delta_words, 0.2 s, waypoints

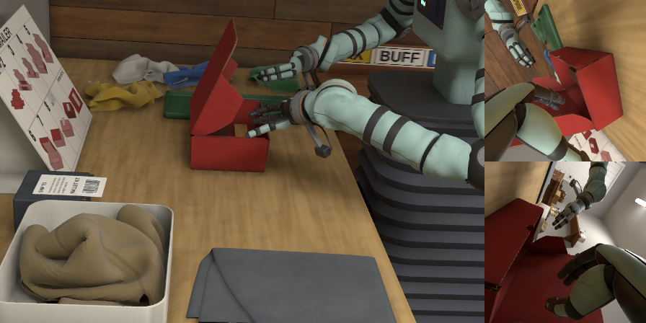R 85 504 1651, -94 26 -23, 14 -32 -94, 28, tips 13 19 104, 18 59 105, 4 59 105. L 58 519 1365, -89 45 9, -12 -3 -99, 81, tips 12 10 103, 18 -89 104, 3 -90 105. Base. Camera 645, 3 40 92, 100 -7 0

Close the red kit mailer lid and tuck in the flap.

R right 4 up 13 near 6 tipnear 7 cw 2 tipright 4 open 1t500500500i500499501m500500500 L left 9 up 5 near 15 ccw 2 tipright 8t500501500i500500500m500500500
